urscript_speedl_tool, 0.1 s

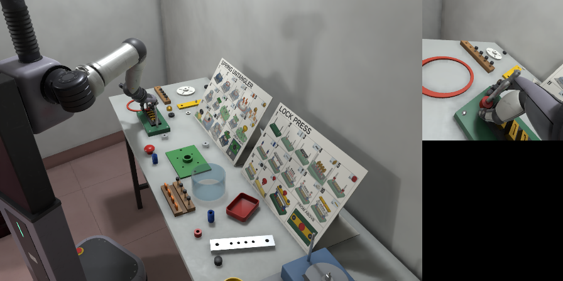R -311 848 1505, -19 95 25, 78 -1 63, 31, tips 13 17 105, 20 61 106, 5 61 105, -8 34 55. Base. Camera 887, -1 57 82, 100 2 0

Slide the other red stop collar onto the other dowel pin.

speedl(in_tool([-0.003, 0.018, -0.172, -0.07, 0.03, 0.16]), a=5)
rq_move(157)
set_thumb([0.000, 0.000, 0.000])
set_index([0.000, 0.000, 0.000])
set_middle([0.000, 0.000, 0.000])
set_ring([0.000, 0.000, 0.000])
set_base([0.000, 0.000, 0.00])
